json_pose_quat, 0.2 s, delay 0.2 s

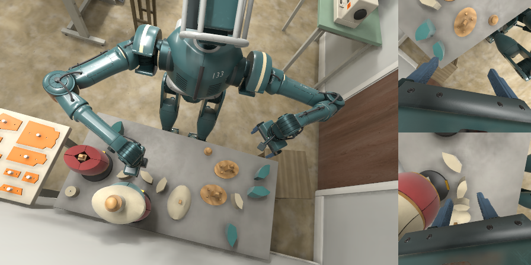R 447 -174 946, 0 0 -100, -100 4 0, 52. L 280 310 1043, 0 0 -100, -80 -59 0, 106. Base. Camera 595 -26 1835, -36 8 -93, -15 98 15
{"right": {"position": [0.447, -0.174, 0.946], "rotation": [0.000, 0.694, -0.720, 0.001], "gripper": 0.052}, "left": {"position": [0.280, 0.310, 1.043], "rotation": [0.000, -0.893, 0.451, -0.001], "gripper": 0.106}, "base": [0.000, 0.000, 0.000]}

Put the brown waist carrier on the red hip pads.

{"left": {"position": [0.280, 0.309, 1.044]}, "base": [-0.018, 0.063, 0.078]}
